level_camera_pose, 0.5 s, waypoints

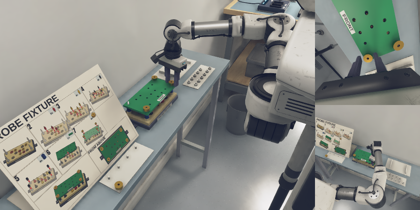R 53 621 957, 0 100 0, -74 0 67, 35. Base. Camera 710, -1 61 79, 100 1 0
R513655489500600500426500567035 B500500500

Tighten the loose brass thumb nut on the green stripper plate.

R513655490500600500405500468035
